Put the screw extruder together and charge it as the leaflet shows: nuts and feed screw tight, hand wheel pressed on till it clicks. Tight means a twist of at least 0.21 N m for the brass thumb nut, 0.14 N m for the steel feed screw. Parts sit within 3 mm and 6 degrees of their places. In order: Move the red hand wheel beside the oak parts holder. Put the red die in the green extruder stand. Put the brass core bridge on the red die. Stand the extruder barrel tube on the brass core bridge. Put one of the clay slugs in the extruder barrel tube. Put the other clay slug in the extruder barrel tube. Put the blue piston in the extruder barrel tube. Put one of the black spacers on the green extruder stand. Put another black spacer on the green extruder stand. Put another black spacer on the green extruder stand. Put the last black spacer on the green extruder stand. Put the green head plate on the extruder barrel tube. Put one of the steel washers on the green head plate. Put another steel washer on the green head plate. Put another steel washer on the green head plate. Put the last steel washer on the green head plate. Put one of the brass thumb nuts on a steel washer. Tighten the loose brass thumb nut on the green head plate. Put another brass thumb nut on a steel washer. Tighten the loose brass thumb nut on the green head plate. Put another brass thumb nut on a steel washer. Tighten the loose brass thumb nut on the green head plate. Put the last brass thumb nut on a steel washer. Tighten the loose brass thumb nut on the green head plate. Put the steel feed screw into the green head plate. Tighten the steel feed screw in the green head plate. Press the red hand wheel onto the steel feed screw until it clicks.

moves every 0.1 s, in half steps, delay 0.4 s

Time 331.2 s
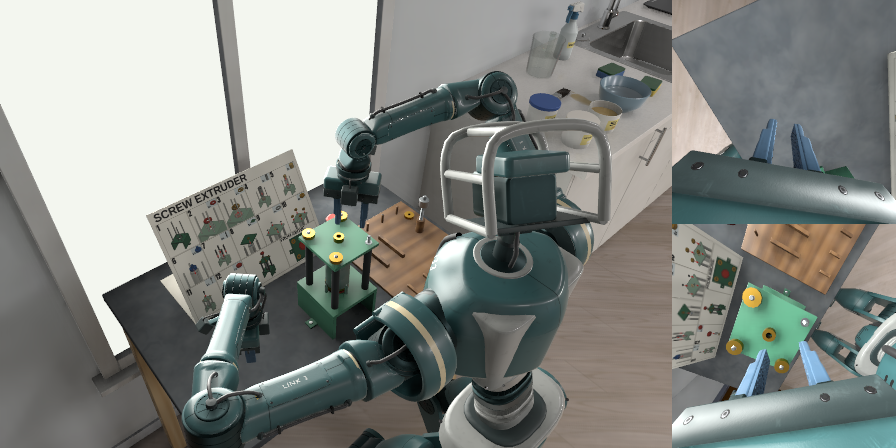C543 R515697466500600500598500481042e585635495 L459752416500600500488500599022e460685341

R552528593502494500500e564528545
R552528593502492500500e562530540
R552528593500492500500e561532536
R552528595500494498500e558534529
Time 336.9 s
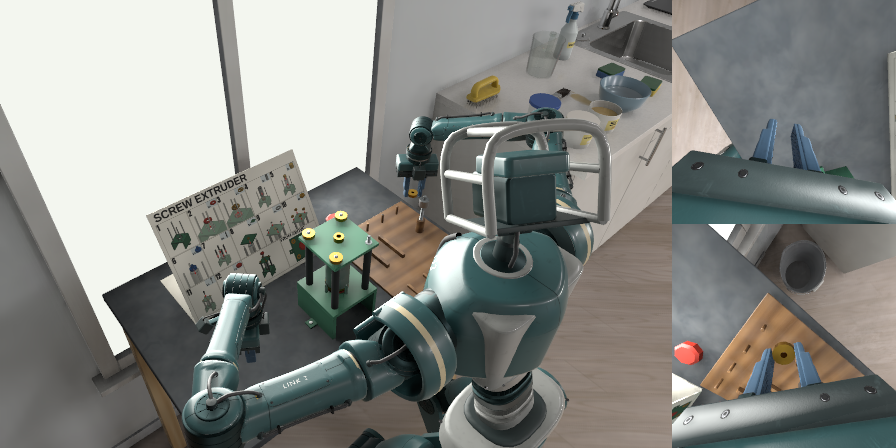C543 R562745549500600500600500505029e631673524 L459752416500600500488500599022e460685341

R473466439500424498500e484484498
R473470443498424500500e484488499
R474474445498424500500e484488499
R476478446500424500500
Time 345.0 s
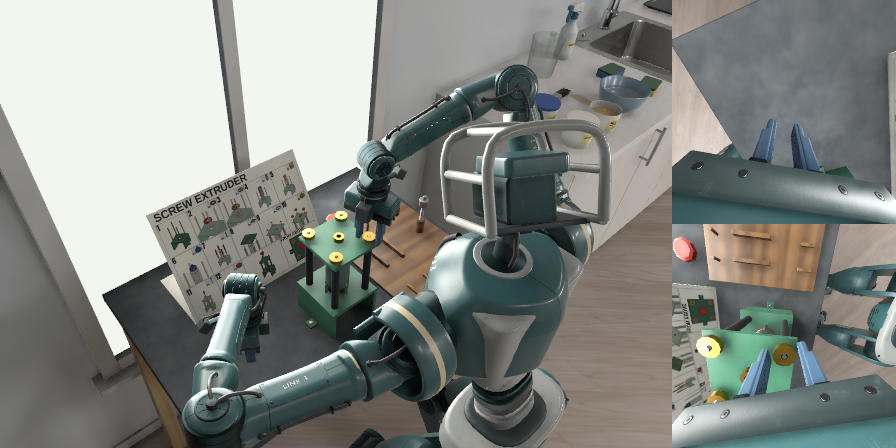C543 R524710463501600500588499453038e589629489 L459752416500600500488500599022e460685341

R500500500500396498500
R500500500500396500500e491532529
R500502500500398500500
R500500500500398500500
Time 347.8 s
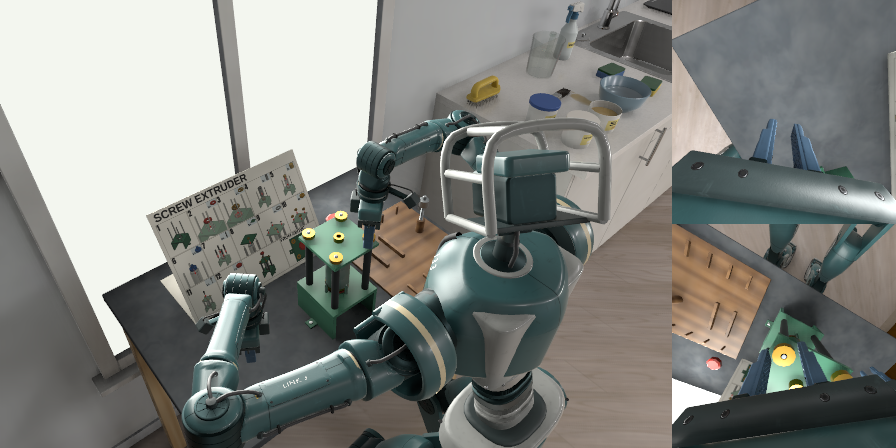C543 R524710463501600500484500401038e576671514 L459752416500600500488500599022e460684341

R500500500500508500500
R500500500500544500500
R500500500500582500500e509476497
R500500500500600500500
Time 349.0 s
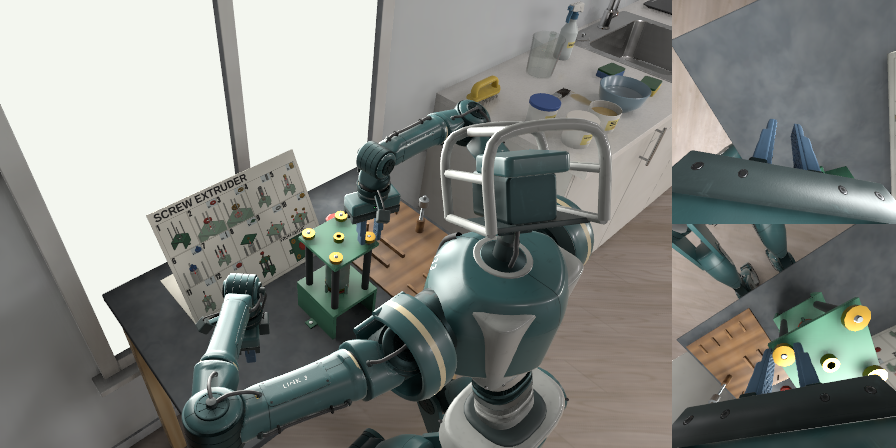C543 R524710463501600499402501479027e579662513 L459752416500600500488500599022e460684341

R500500500500604500500
R500500500500604500500
R500500500500604500500e510468485
R502500500500604500500
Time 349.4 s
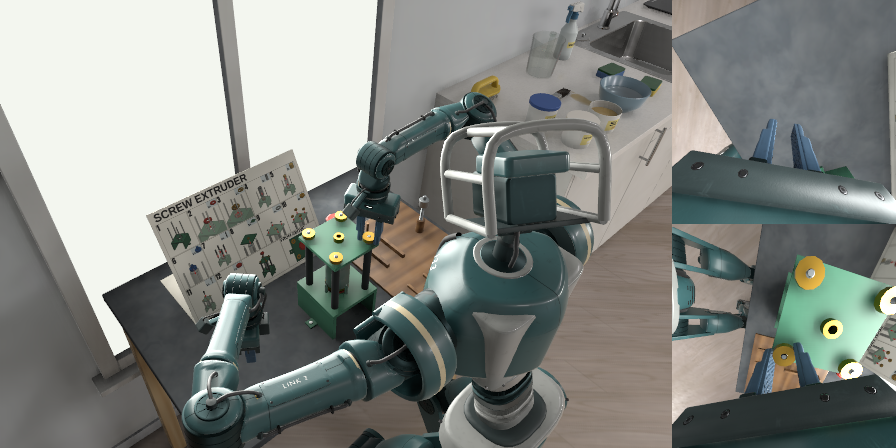C543 R523710463501600499416501554027e582655510 L459752416500600500488500599022e460685341

R502500500502604500500
R502500500500604500500e509464479
R502500500500604500500
R502500500500604500500
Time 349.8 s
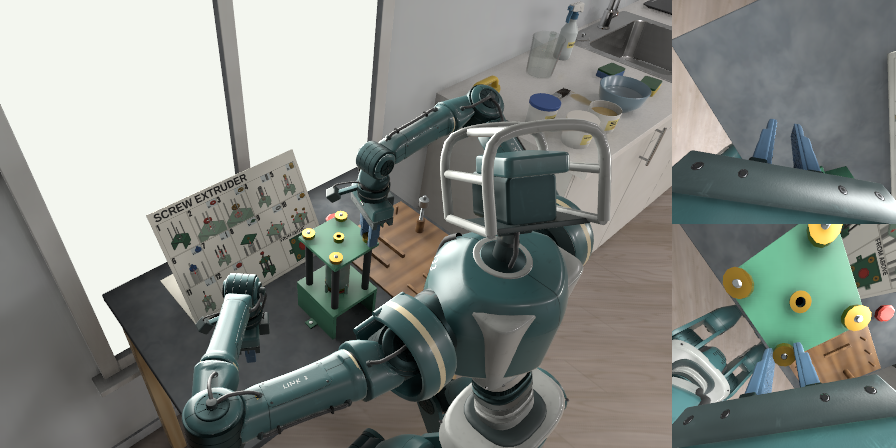C543 R523710463501600499479501598027e584649507 L459752416500600500488500599022e460685341

R502500500500604500500e510466473
R500500500502604500500
R500500500500604500500e509464467
R500500500500602500500
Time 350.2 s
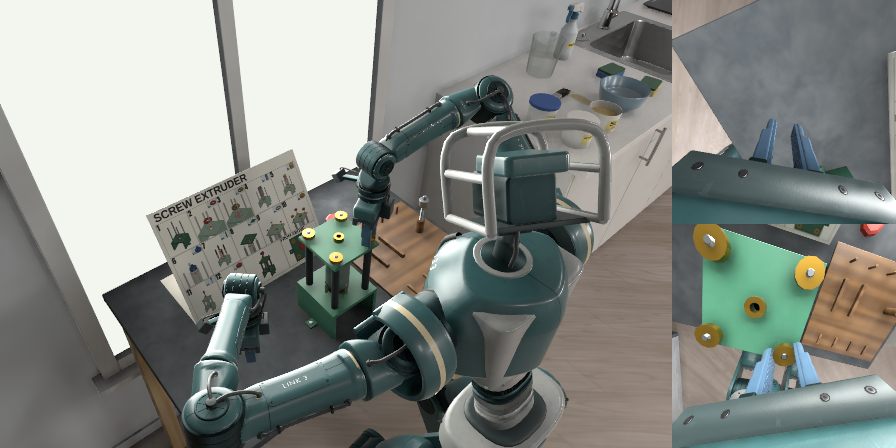C543 R523710463501600499555500584027e586642503 L459752416500600500488500599022e460684341

R500500500502602500500
R500500500502604500500e509466459
R500500500500604500500
R500500500500604502500e507466453
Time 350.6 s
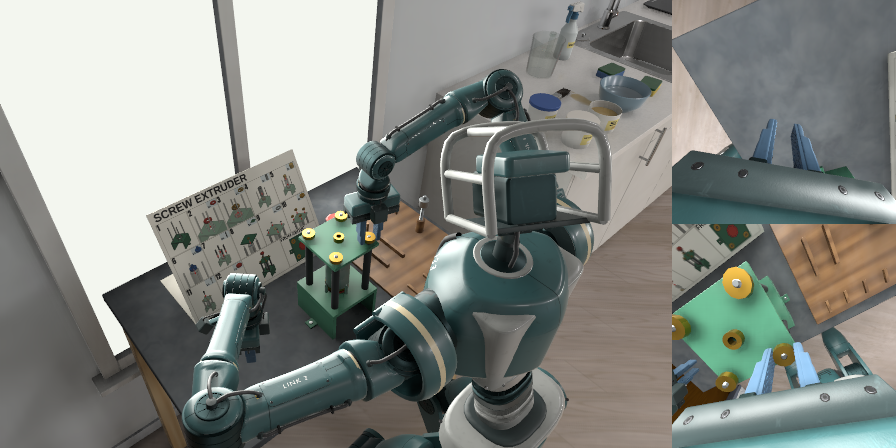C543 R524710463501600499598499521027e587634496 L459752416500600500488500599022e460685341

R500500500502596500500
R500500500502560500500
hold
hold
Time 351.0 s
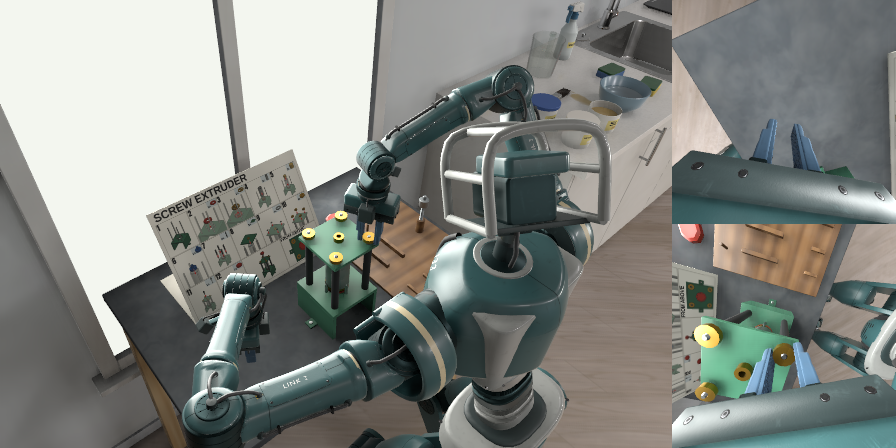C543 R524710463501600499584499446027e589627487 L459752416500600500488500599022e460685341

R500500500500500500500
R500500500500500500515
R500500500500500500511
hold
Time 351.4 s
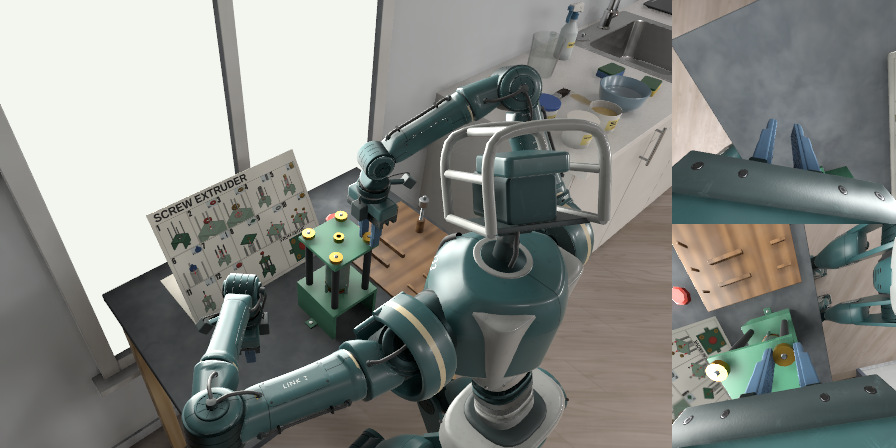C543 R524710463501600500559499419027e589625483 L459752416500600500488500599022e460685341

hold
R500500500500492500500
R500500500500456500500
R500500500500418500500e498522536
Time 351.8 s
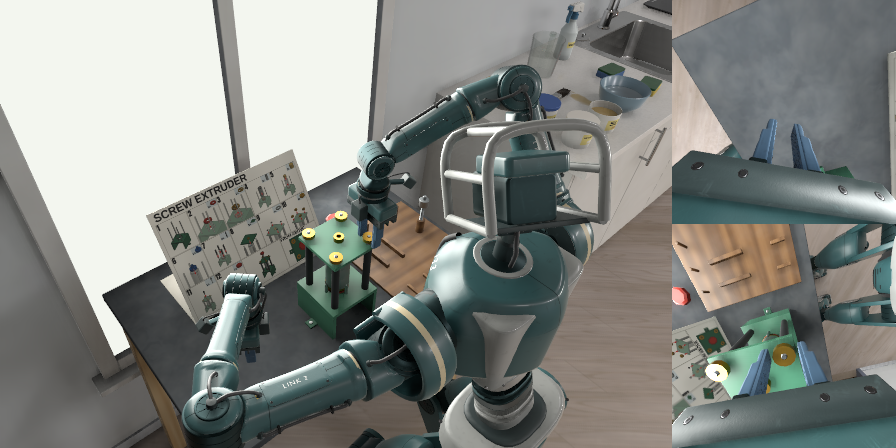C543 R524710463501600499559499419038e589625483 L459752416500600500488500599022e460685341

R500500502500400500500
R500500500500398500500
R500500500500398500500e494530538
R500500500500396500500
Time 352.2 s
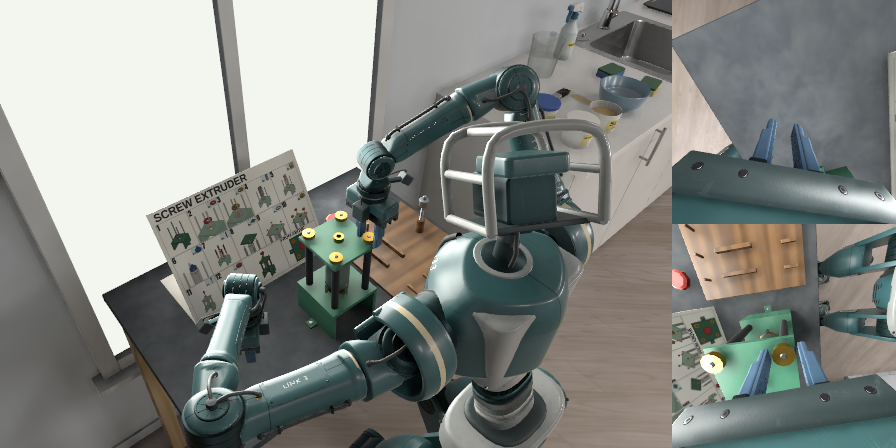C543 R524710463501600499582499442038e589628488 L459752416500600500488500599022e460685341

R500500500500396500500
R500500500500396500500e491534531
R500500500500396500500
R500500500500398498500e490532525
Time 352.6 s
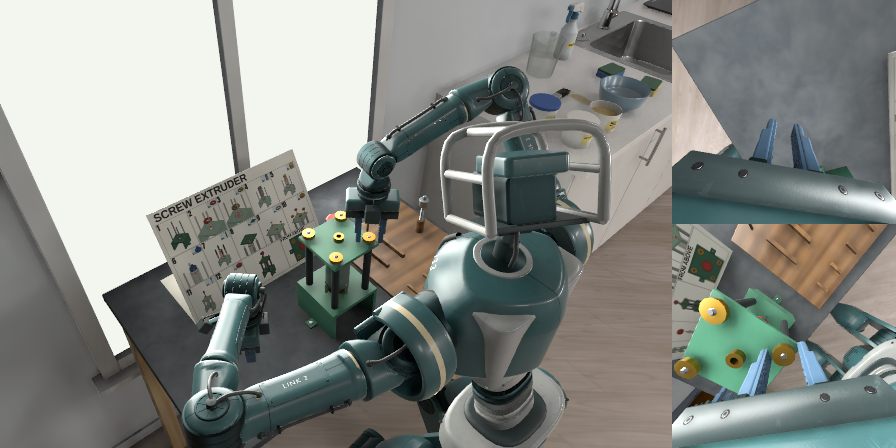C543 R524710463500600500599500516038e588635497 L459752416500600500488500599022e460685341

R500502500500398498500
R500502500500396500500e491532521
R500500500500396500500
R500500500502396500500
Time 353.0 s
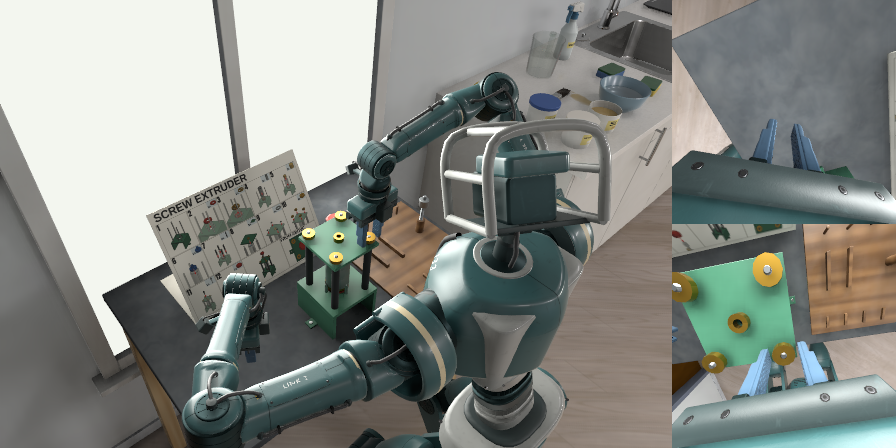C543 R524710463501600499558500581038e586643503 L459752416500600500488500599022e460685341

R500500500500396500500e490528515
R500500500500396500500
R500500500500398500500
R500502500500398498500e488530510
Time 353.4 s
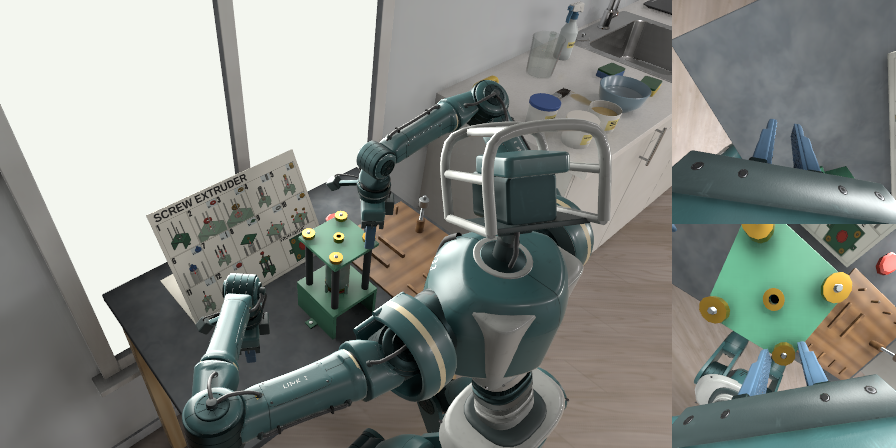C543 R524710463500600500484500599038e584650508 L459752416500600500488500599022e460685341

R500502500500396500500
R500500498500396500500
R500500500502396500500e489524504
R498500500502396500500
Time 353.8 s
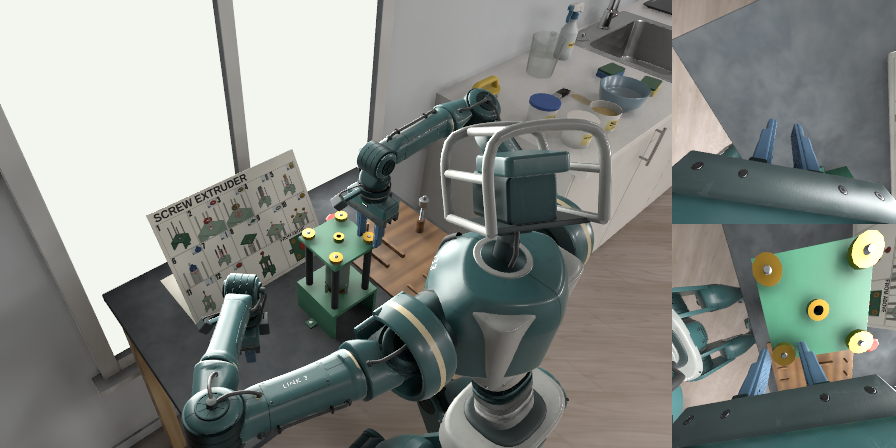C543 R524710463501600499419501558038e581657511 L459752416500600500488500599022e460685341

R500500498500396500500e491522505
R500500500500396500500
R500502500500396500500
R500502500500396500500e491524503
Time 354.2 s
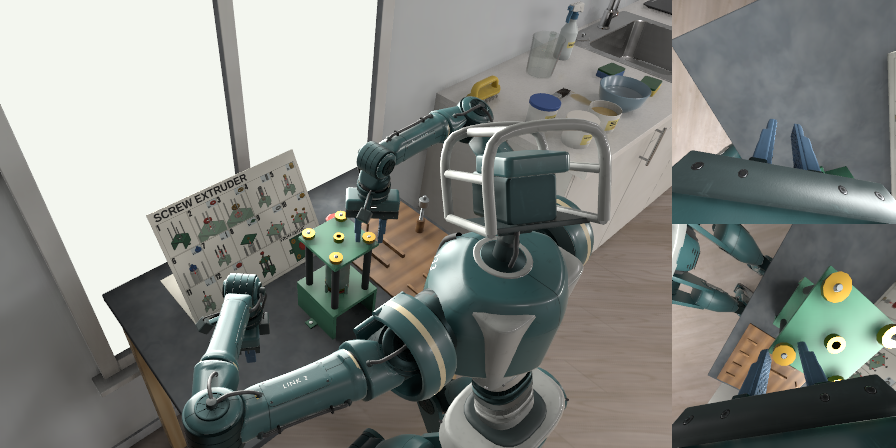C543 R524710463500600500401500484038e579663513 L459752416500600500488500599022e460685341

R500500500500396500500
R500500500500404500500
R500500500500440500500
R500500500500478500500
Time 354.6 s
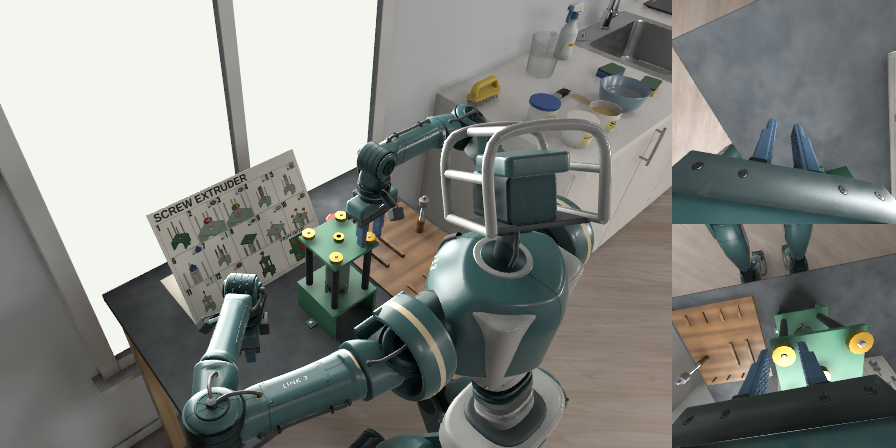C543 R524710463500600499442500419038e577668514 L459752416500600500488500599022e460685341

hold
R500500500500500500462
hold
hold
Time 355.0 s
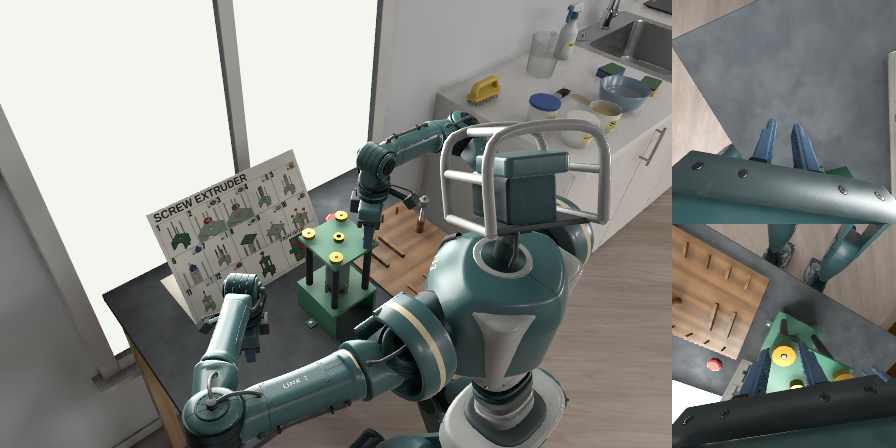C543 R524710463500600499485499401038e576672514 L459752416500600500488500599022e460685341

hold
R500500500500508500500
R500500500500544500500e504486499
R500500500500582500500
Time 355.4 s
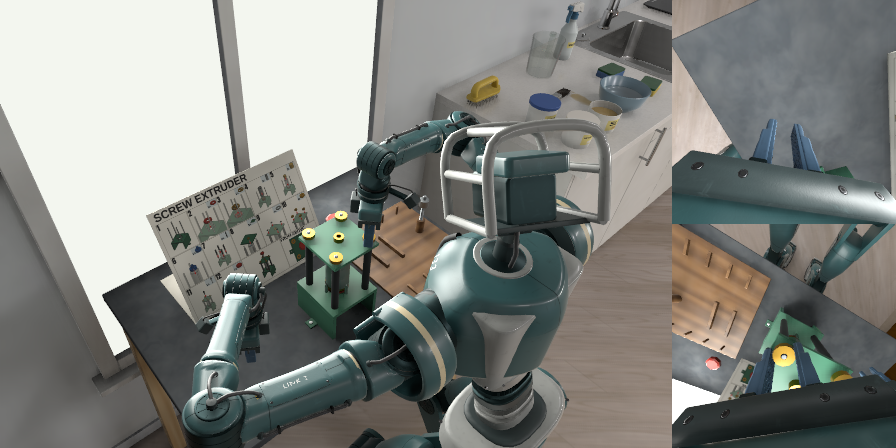C543 R524710463500600499485499401027e576672514 L459752416500600500488500599022e460685341

R500500500500600500500e507474495
R500500500500604500500
R500500500500604500500
R500500500500604500500e507472493
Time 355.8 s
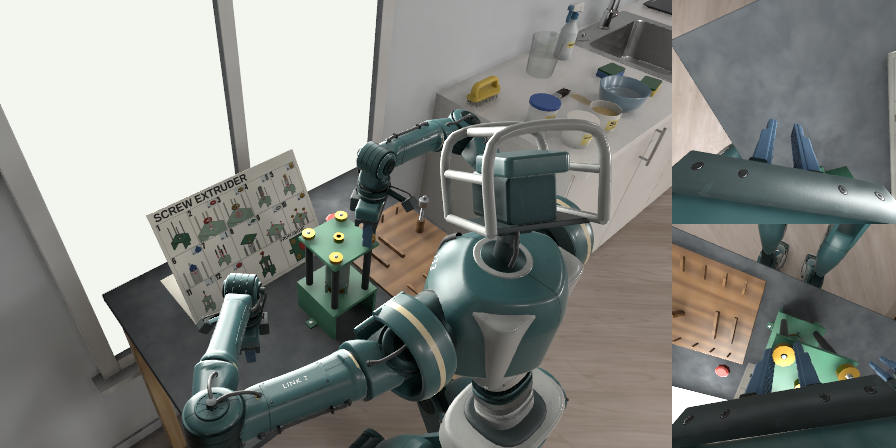C543 R524710463500600500454500411027e577669514 L459752416500600500488500599022e460685341

R500500500500604500500
R500500500500604500500e511470494
R500500500500604500500
R500500500500604500500
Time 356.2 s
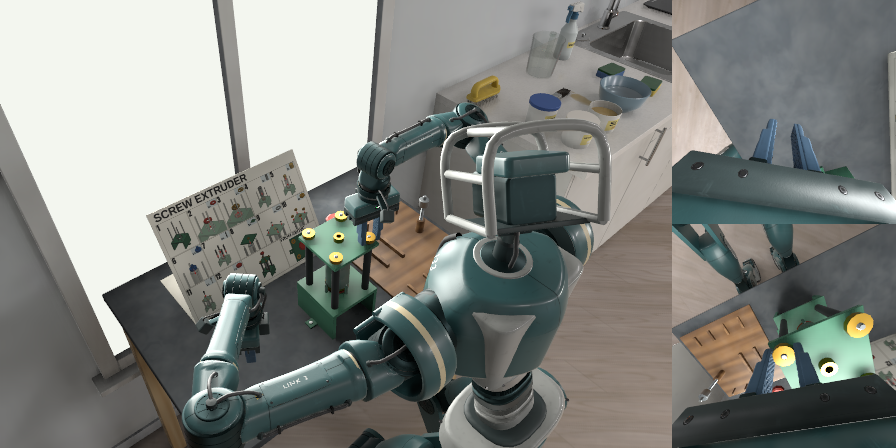C543 R524710463500600500405500469027e579664513 L459752416500600500488500599022e460685341

R500500500500604500500e510470489
R500500500500604500500
R500500500500604500500
R500500500500604500500e510468485
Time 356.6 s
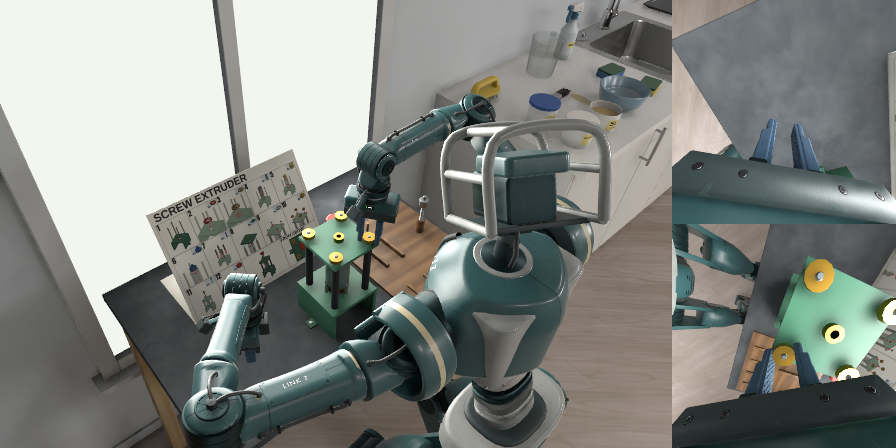C543 R524710463501600500411501546027e581658511 L459752416500600500488500599022e460685341

R500500500500604500500
R500500500500604500500
R500500500500604502500e511466481
R500500500500604502500
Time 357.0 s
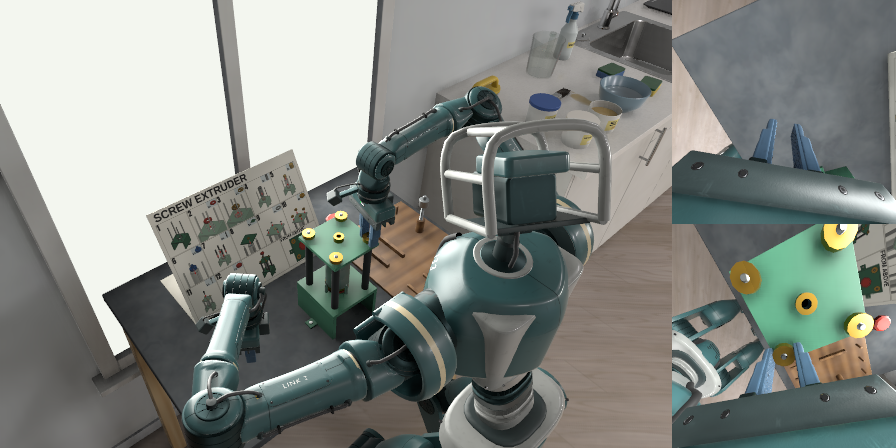C543 R524710463501600500469501595027e583651508 L459752416500600500488500599022e460685341

R500500500500604500500e512464476
R500500500500604500500
R500500500500604500500
R500500500500604500500e509464469
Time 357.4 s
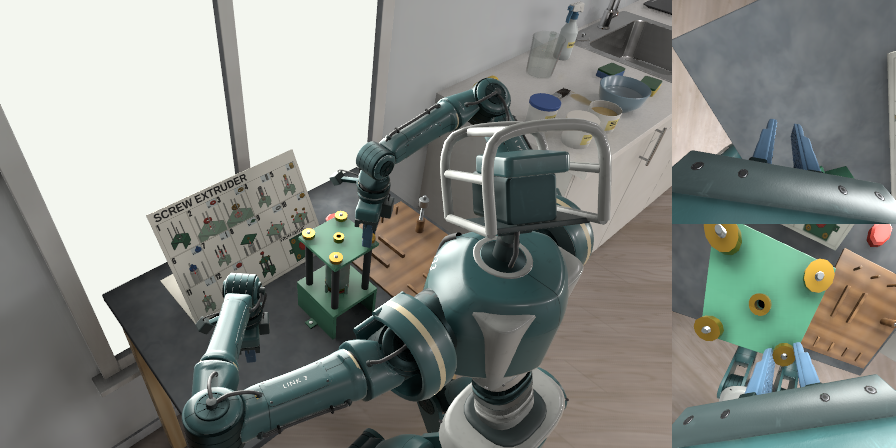C543 R523710463500600500546500589027e585644505 L459752416500600500488500599022e460685341

R500500500500604500500
R500500500502602500500
R500500500502604500500e508464461
R500500500500604500500
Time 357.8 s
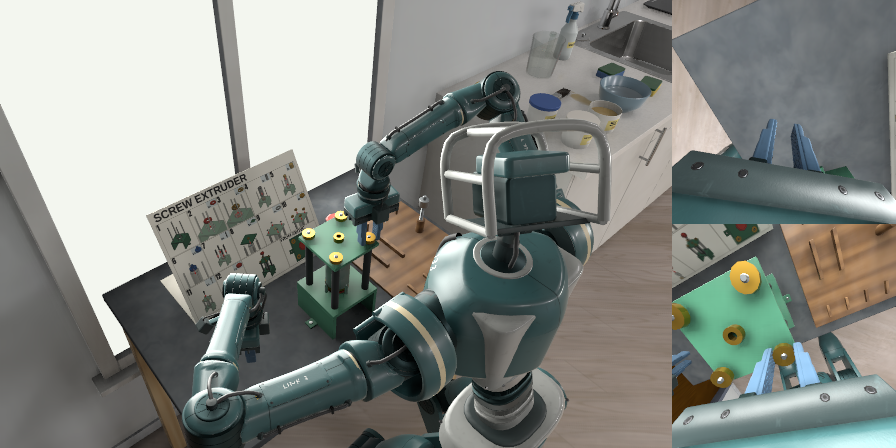C543 R524710463501600499595500530027e587637499 L459752416500600500488500599022e460685341

R500500500500604500500e507466453
R500500500502596502500
R500500500502560500500
R500500502500520500500
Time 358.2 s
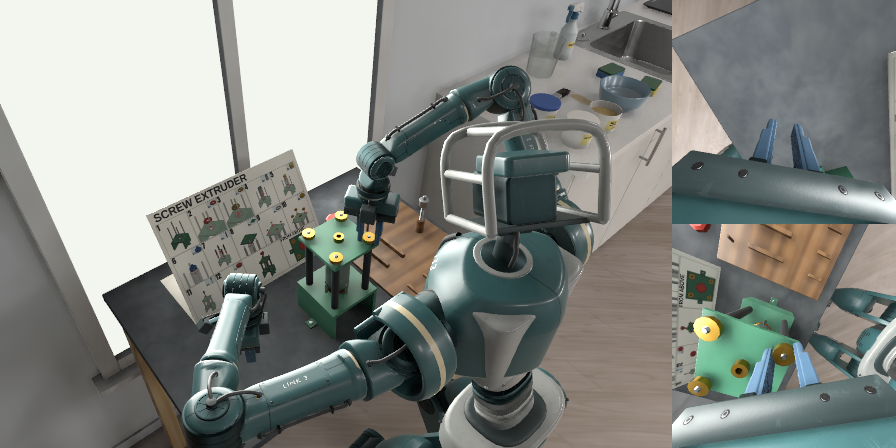C543 R524710463501600499589499454027e588630491 L459752416500600500488500599022e460685341

hold
R500498502500500500500
R500498502500500500515
R500498500500500500511
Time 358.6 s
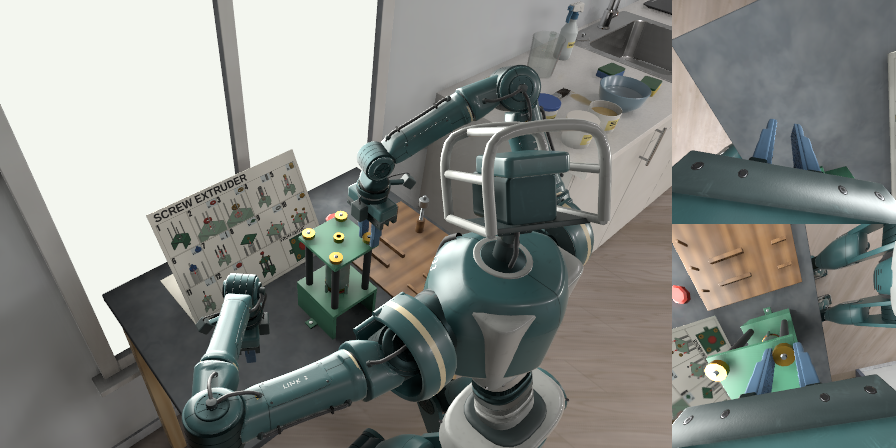C543 R524710463501600500559499419027e589626484 L459752416500600500488500599022e460685341

hold
R500500500
R500502500500492500500
R500502500500456500500
R500500500500418500500e496522536
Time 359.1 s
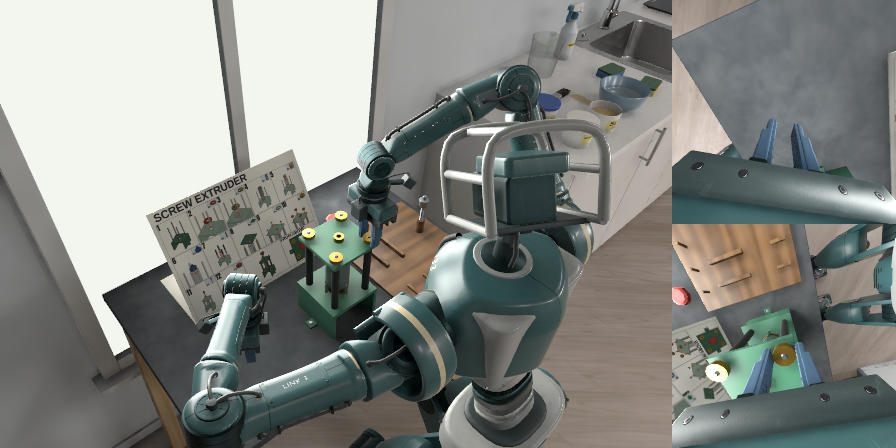C543 R524710463501600500559499419038e589626484 L459752416500600500488500599022e460685341

R500500500500400500500
R500500500500396500500
R500500500500396500500e494532540
R500500500500398500500
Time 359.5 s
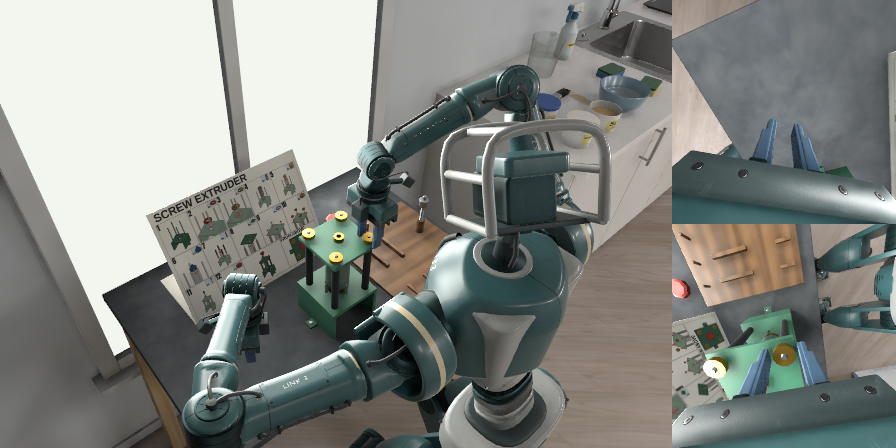C543 R524710463501600500576499435038e589628489 L459752416500600500488500599022e460685341

R500500498500396498500
R500500500500396498500e491534529
R500500500500396500500
R500500500500398500500
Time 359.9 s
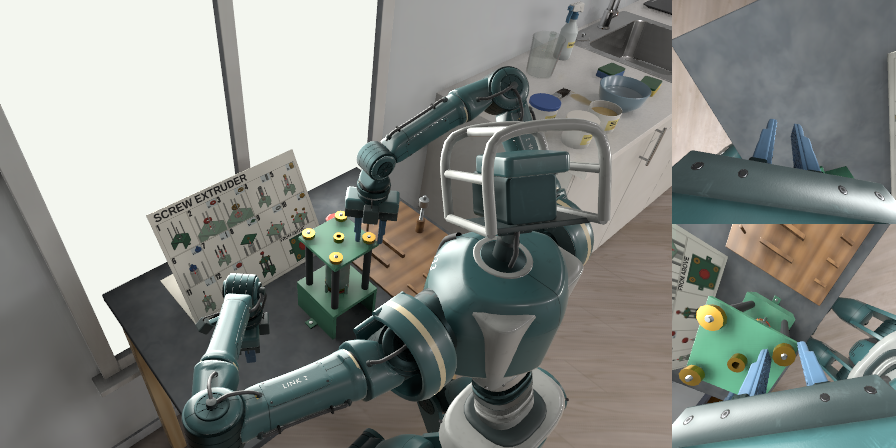C543 R524710463500600500600500497038e588634496 L459752416500600500488500599022e460685341

R500502500500398500500e491530521
R500502500500398500500
R500500498500396500500
R500500500500396500500e489530517
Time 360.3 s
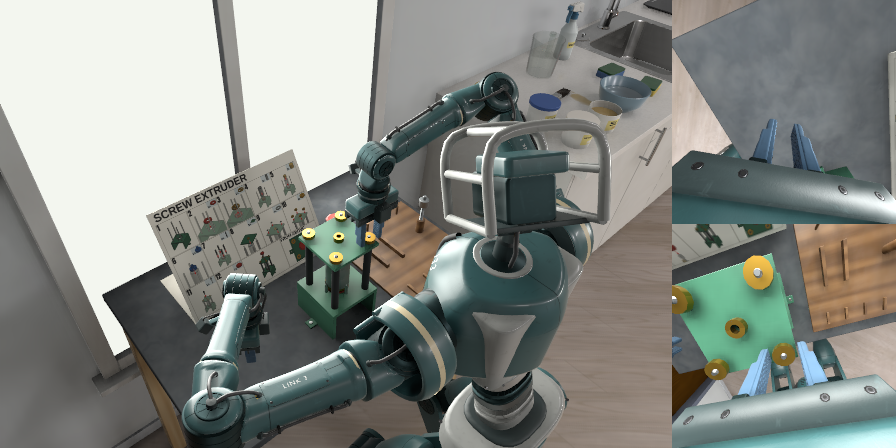C543 R524710463500600500573500569038e586642503 L459752416500600500488500599022e460685341

R500500500502396500500
R500500500502396500500
R500500500500396498500e490530511
R500500500500396498500
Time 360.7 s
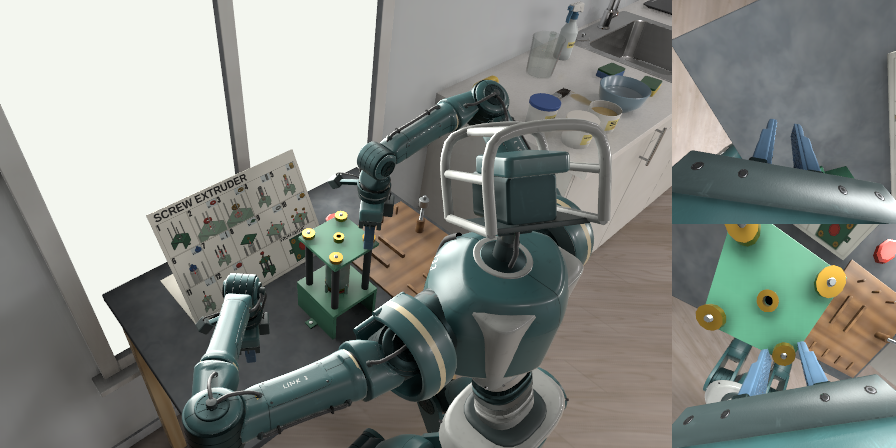C543 R524710463500600499493501600038e584650508 L459752416500600500488500599022e460685341

R500500500500396500500
R500500500500396500500e491526509
R500502500500396500500
R500502498500396500500
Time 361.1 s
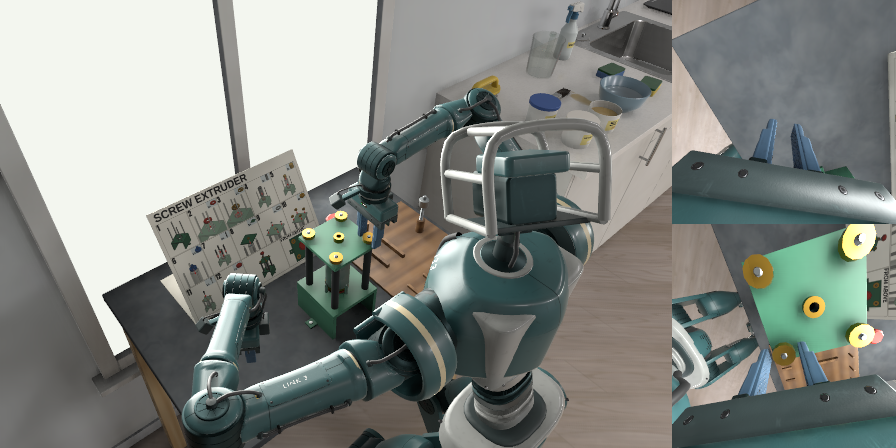C543 R524710463500600500432501573038e582655511 L459752416500600500488500599022e460685341

R500502500502396500500e491524505
R500500500502396500500
R500498500500398500500
R500500500500396498500e491522503
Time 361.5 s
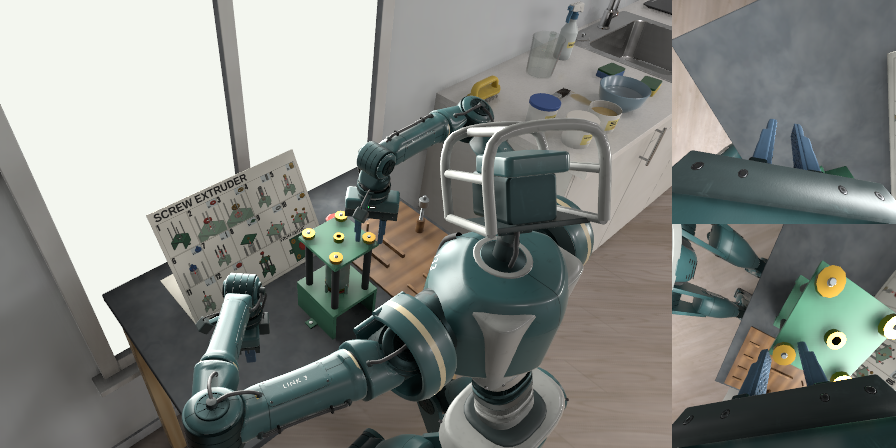C543 R524710463501600499400500493038e579664513 L459752416500600500488500599022e460685341

R500502500500396500500
R498500500500404500500e498508502
R500500500500440500500
R500500500500478500500
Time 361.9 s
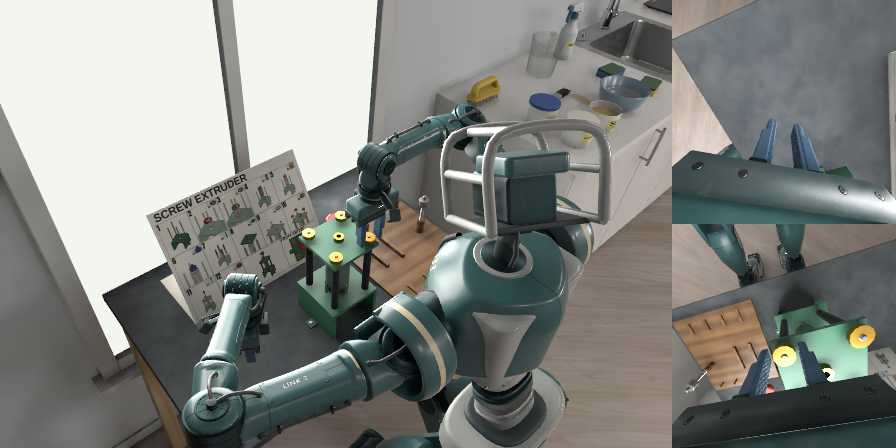C543 R524710463500600500427500432038e578668514 L459752416500600500488500599022e460685341

hold
R500500500500500500462
hold
hold
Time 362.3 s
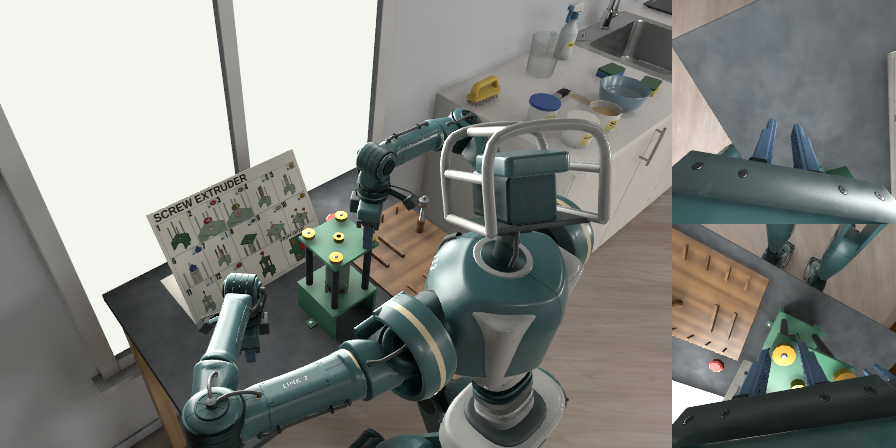C543 R524710463500600500484500401038e577670514 L459752416500600500488500599022e460685341

hold
R500500500500508500500
R500500500500544500500e506484499
R500500500500584500500
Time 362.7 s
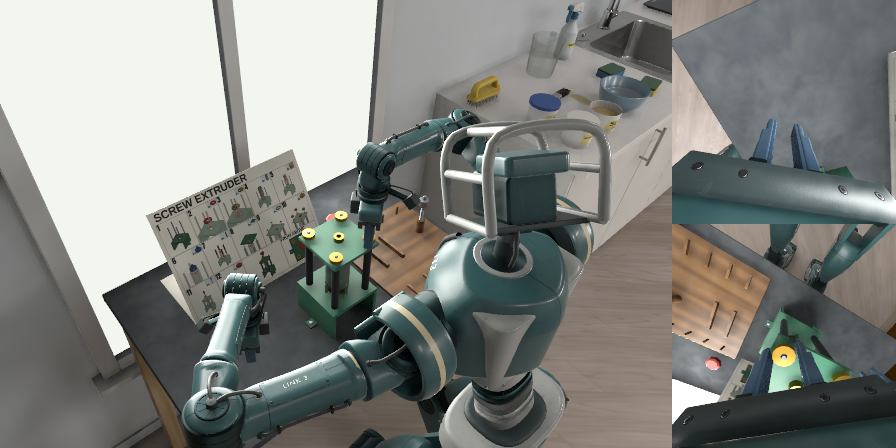C543 R524710463500600500485500401028e577670514 L459752416500600500488500599022e460685341

R500500500500600500500
R500500500500602500500e509474495
R500500500500604500500
R500500500500604500500
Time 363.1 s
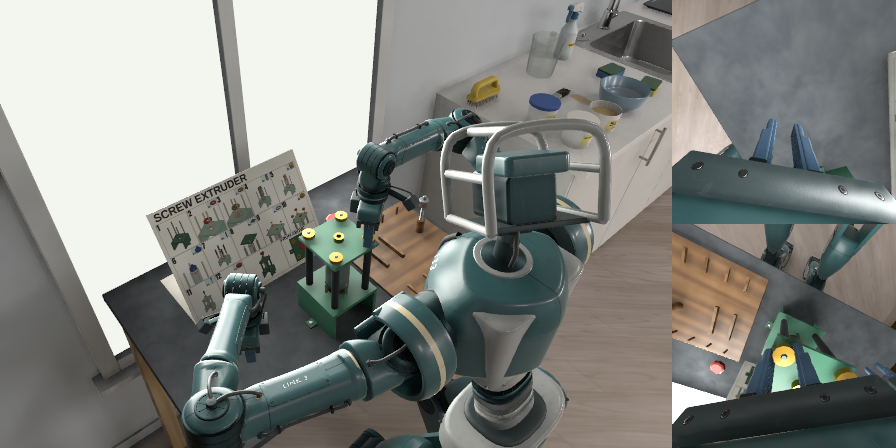C543 R524710463501600500463500407027e578667514 L459752416500600500488500599022e460684341

R500500500500604500500e511472494
R500500500500604500500
R500500502500604500500
R500500502500604500500e512468490
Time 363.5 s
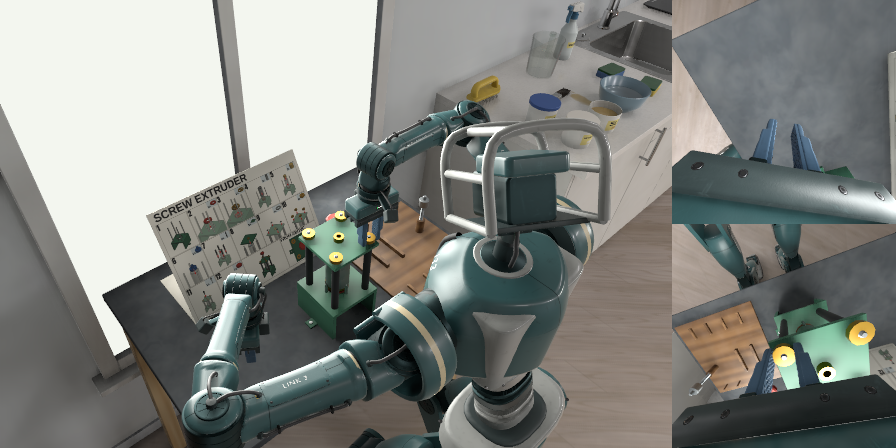C543 R524710463501600500413500451027e579664513 L459752416500600500488500599022e460685341

R500500502500604500500
R500500502500604500500
R500500500502604500500e510468485
R502500500502604500500
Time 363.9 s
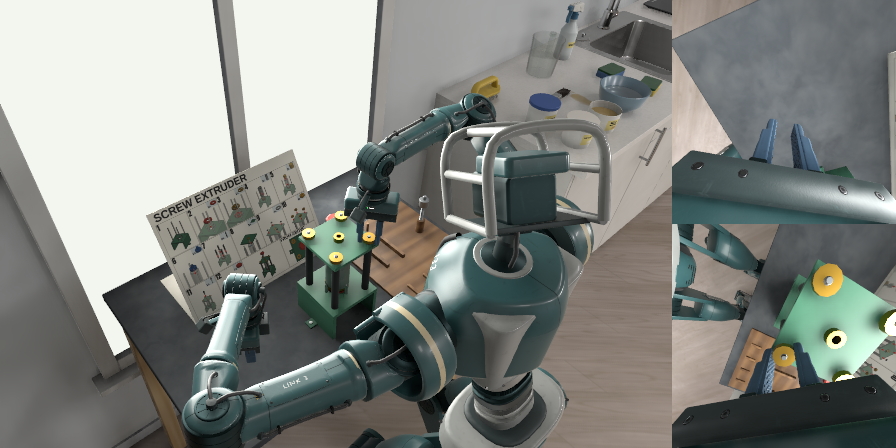C543 R524710463501600500407501536027e581656511 L459752416500600500488500599022e460685341

R502500500500604500500e511466481
R502500500500604500500
R502500500502604500500
R502500500502604500500e510464475
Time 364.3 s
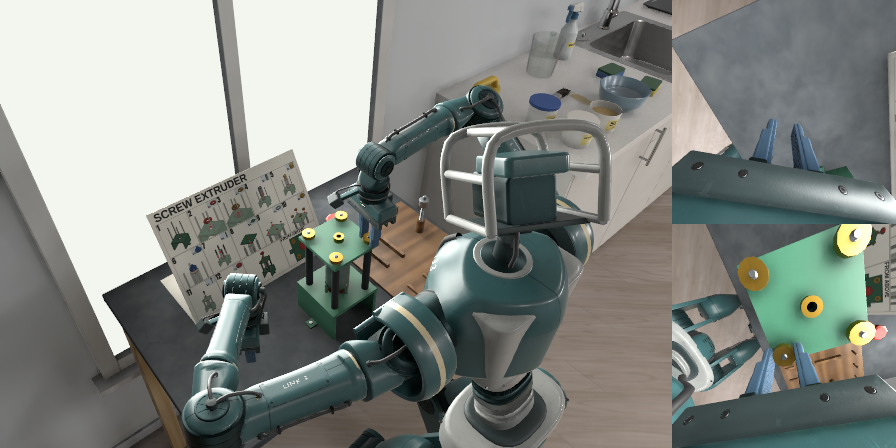C543 R523710463501600499460501592027e583650508 L459752416500600500488500599022e460685341

R502500500500604500500
R502500500500602500500e511462471
R502500500500602500500
R502500500500604500500
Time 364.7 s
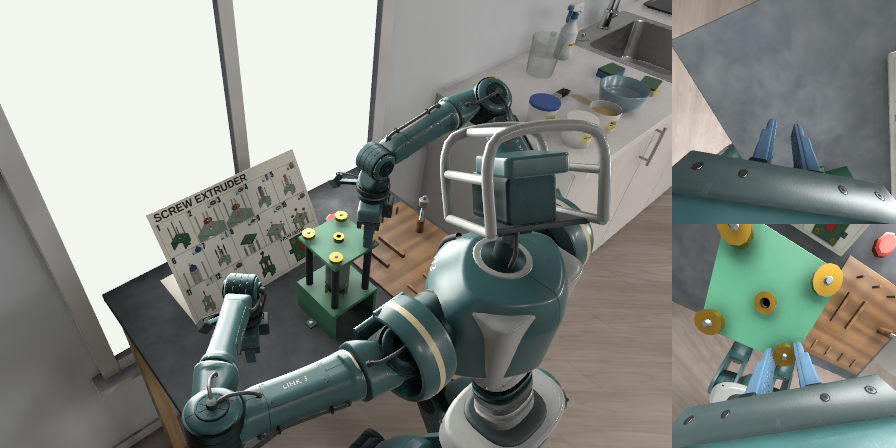C543 R523710463501600499537500593027e586643503 L459752416500600500488500599022e460685341

R502500500502604500500e508464461
R500500500502604500500
R500498500500604500500
R500498500500604502500e506480475
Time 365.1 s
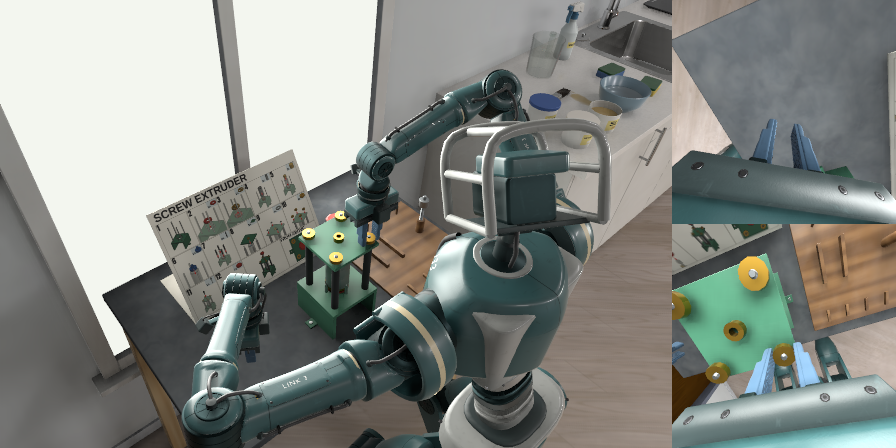C543 R523711463501600499592500540027e587635497 L459752416500600500488500599022e460685341

R500498500500604500500
R500498500502596500500
R500498502502560500500
R500498502500522500500
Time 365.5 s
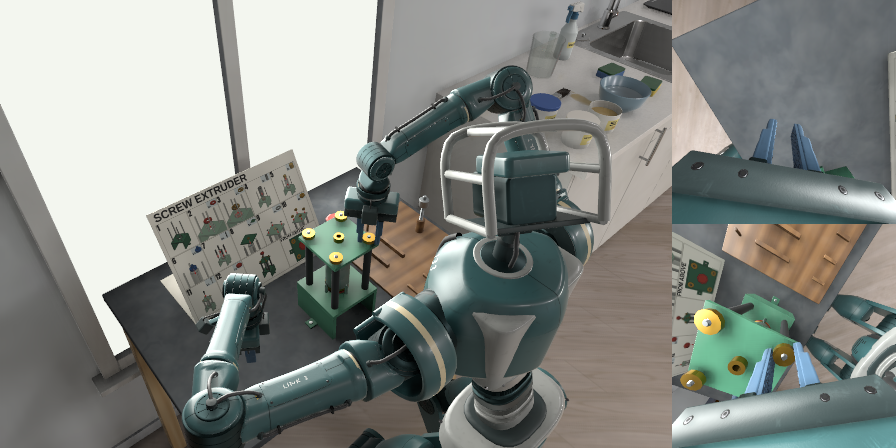C543 R524711463501600499593499463027e588629490 L459752416500600500488500599022e460685341

hold
hold
R500498502500498502515
R500498502500498502511
